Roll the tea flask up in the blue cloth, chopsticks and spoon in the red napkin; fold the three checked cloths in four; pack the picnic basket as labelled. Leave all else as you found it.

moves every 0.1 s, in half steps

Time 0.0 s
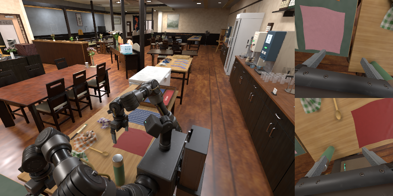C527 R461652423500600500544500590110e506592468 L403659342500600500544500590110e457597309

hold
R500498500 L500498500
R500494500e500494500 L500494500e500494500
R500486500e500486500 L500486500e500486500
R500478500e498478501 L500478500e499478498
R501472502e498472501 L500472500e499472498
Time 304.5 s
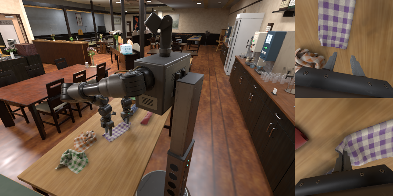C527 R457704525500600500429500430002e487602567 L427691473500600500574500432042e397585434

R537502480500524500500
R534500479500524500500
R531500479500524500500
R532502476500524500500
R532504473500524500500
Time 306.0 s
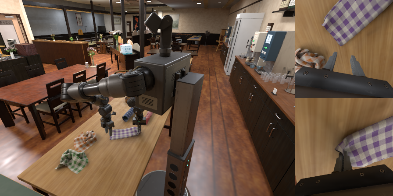C527 R484708502499600500400499493002e494619559 L427691473500600500574500432042e397585434

R525504462500524500500e484506470
R521504474499518498500
R513502487
R505502497500504500500
R500500500
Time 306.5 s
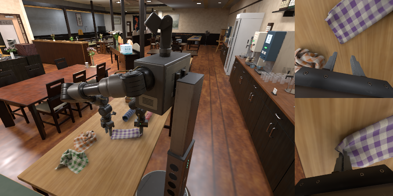C527 R489708496500600500400500507002e493620554 L427691473500600500574500432042e397585434

hold
hold
R502500499500500500506
R504500499500500500510
R506500498
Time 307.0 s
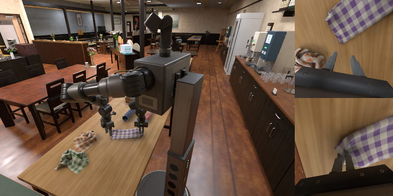C527 R489708496500600500400500507012e493621554 L427691473500600500574500432042e397585434

R506502498500500500508
R506502498
R507502500
R510502500
R514500500500502500503
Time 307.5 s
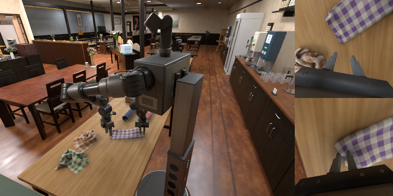C527 R491709496500600500400500508022e494621554 L427691473500600500574500432042e397585434

R519500499e499498498
R521498498500500500505e493494497
R516492499e488488496
R513486501500500500504e484486498
R507478500e482482498
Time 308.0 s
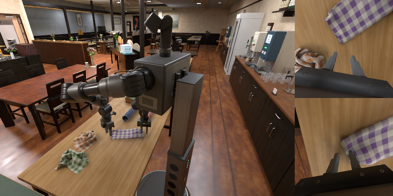C527 R495707496499600500400499508031e492619554 L427691473500600500574500432042e397585434

R504474499e477476499
R496468505497496499500e482468512
R493464512492494498500
R485460520487490499500
R479458526483488500500
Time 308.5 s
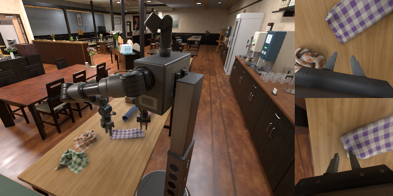C527 R493698498500600494400500503031e489612560 L427691473500600500574500432042e397585434

R477458530481486501500
R477458530481486501500
R480464523483488500500
R485474517487490499500
R492486510
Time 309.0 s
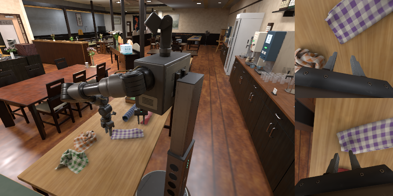C527 R488689504502598480400500492031e496603576 L427691473500600500574500432042e397585434

hold
hold
R486502500498500501500 L502502499502494499503
R468506503498500501504 L503504501504486499497
R446508503 L504506502508478497500
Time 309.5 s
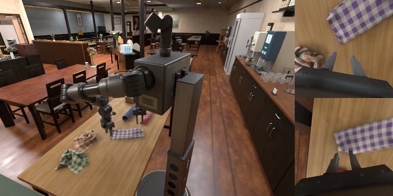C527 R484690505501598479400500492031e496603577 L427692473500600502578501437044e396586433

R430512504499502498500 L505506504509472496493
R423512504497502499497e477488484 L507508503509468496500
R422512507 L508508502509468496500
R425510507498500501500 L508508504511468495500
R425510507 L508508504512468497500
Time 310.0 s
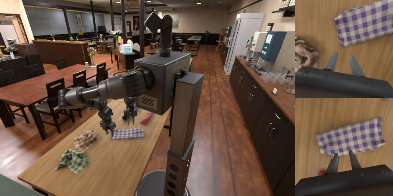C527 R465693506502597477400500493032e490600572 L429694474502599511592502461038e396590425

R423510504498502501500 L508508504511468498500
R423512504498502501500 L507508503509468496496
R423512504 L505506504509468496500e500514476
R422510507498500501504 L507508503509468496495e500514476
R424508506 L505508504511468498500
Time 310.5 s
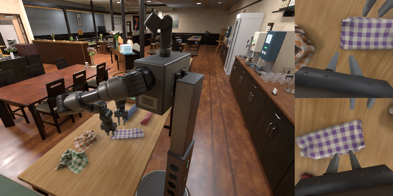C527 R444696507502597475400500493032e483600562 L430696475501598520599502489033e397595419

R427508506498502501500 L505506504509470496500
R440506504498502501497 L506504501509476496500
R456506503498500501500 L503504501508482497500
R475504502 L504502499
hold
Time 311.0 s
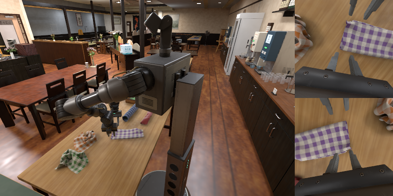C527 R433697508502597474400500494033e477599553 L431697476499597526600499506033e398599414

hold
hold
hold
hold
hold
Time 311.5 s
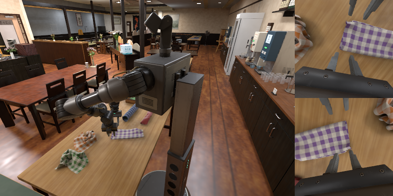C527 R433697508501597474400500494033e477599553 L431697476499597526600500505033e398599414

R493512490497502499500 L497514514503500501500
R487522480496504501500 L493526529503502501500
R482530474496506501500 L491532537504504499500
R480528475496506501500 L493526536506506501500
R489524483 L497522524
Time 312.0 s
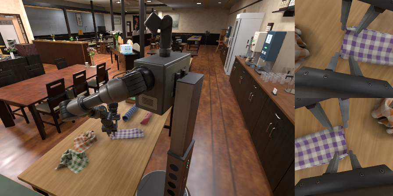C527 R429703502500596471400500498033e476603545 L430703483499596529600500502033e400603417

R497520495 L500518510
R501518502500500500500 L501516502
R500516500 L500516500e502504503
R502516499 L500516500
R501516502 L499516498
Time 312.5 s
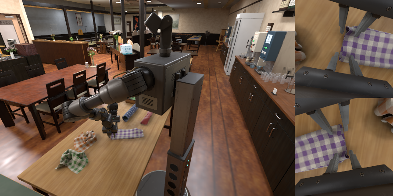C527 R429708502501596470400500498033e476606541 L429707483499596529600500502033e401605418

R501516502 L499516498
R502514499500500500496 L500514500500500500495
R504510499 L504510499
R506508498500500500491 L506506498500500500491
R504508499 L504506499
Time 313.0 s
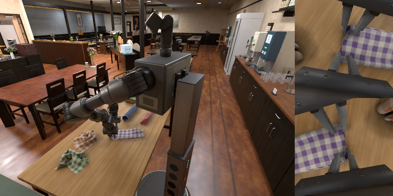C527 R430709502501596471400500498024e477607540 L430709483499596530600500502023e402607418

R504510499500500500494 L503506501500500500494
R506510498 L504506499
R507510500500500500495 L504506499500500500495
R509510499 L504506499
R507510500500500500496 L504506499497500499496
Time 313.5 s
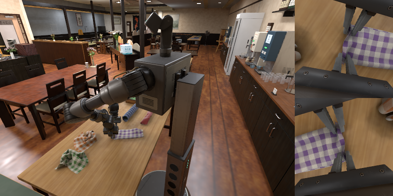C527 R431709502501596471400500498013e477607541 L431709484499595530600500503013e402607418

R508510502 L506506498
R507510500500500500497 L504506499500500500497
R510510500 L506506498
R510510500500500500497 L506506498
hold
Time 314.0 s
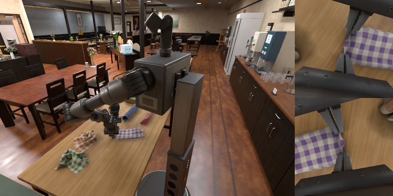C527 R432709502500596471400499497003e478607544 L433709484499595530600500503004e402608418

hold
hold
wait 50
R506504501 L502498499
R507496503 L503490498
R507482503 L504478499
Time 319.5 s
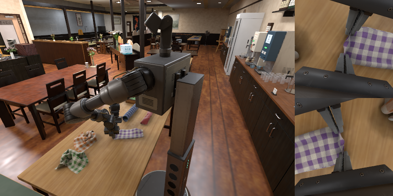C527 R433709502500596471400500497003e479607545 L433708483500596530600500503003e402607418

R507466503 L509468499
R512454504e499470537 L514458500
R518448502 L520448501e487470513
R524440503 L524438500
R528432503 L530430499
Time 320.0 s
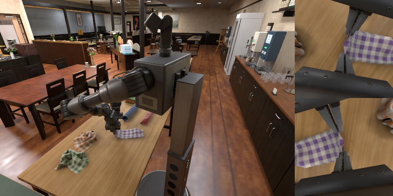C527 R436699502500596471400499497003e479601555 L436698483499595530600500503003e399601420

R532428505 L532428500
R532426505 L533428499
R535430505 L535430498e492454549
R535432505 L535432498e495450557
R539436505 L538436499e500452560
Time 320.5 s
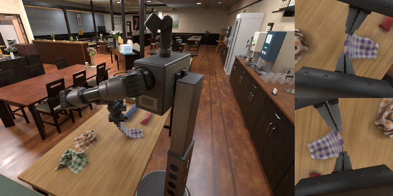C527 R445679503500596471400499498003e482592567 L445678483499595530600500503004e397591429

R541436504 L540436499
R543436502 L540436499
R543436502e508458526 L540438499
R538440503 L538440499
R533444502 L534444496e525424575
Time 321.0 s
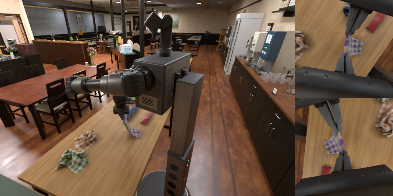C527 R455662503500596470400499497003e485583575 L455661484499595530600500503004e399577447

R524450503 L525450498e523416566
R519454504 L518454498e522424550
R517456503 L517456496e521434539
R516458502e498454508 L519460497e528420541
R514464503e496450505 L524468496498504497500e558368560
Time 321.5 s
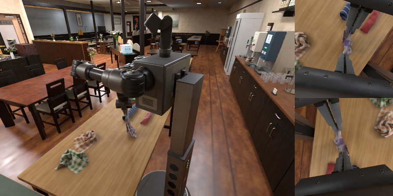C527 R460651504500595470400499497003e486574578 L460651484499595530600500503004e406557460

R511472502e498458504 L515474497497502499500e587334567
R508486504e498476501 L500484500498498501500e571380544
Le531450513
hold
hold
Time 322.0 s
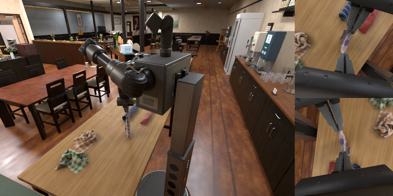C527 R462646504500595470400499497003e485569579 L462646484498596529600501503004e418534470

hold
hold
hold
hold
hold
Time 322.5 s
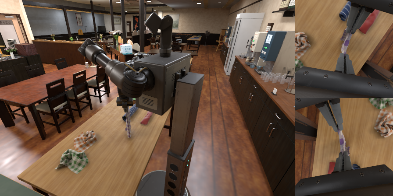C527 R462646504500595470400499497003e485569579 L462646484499596529600500503004e418534470

hold
hold
R499500503
hold
hold
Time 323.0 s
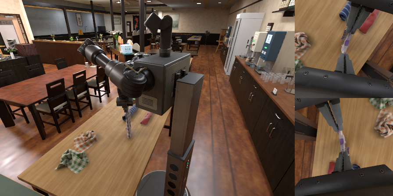C527 R462646503500595470400500497003e485569579 L462646483499596529600500503004e418534470

hold
hold
hold
hold
hold
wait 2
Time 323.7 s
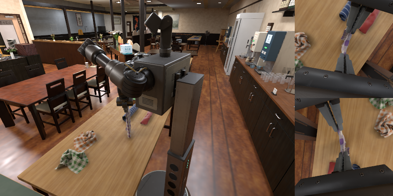C527 R462646503500595470400499497003e485569579 L462646484499596529600500503004e418534470

R489500505 L490500500
R476500507 L478502503
R460502508502502499500 L463502506499502498500
R449502510 L452500508
R445502511 L446500510500504500500e443514427
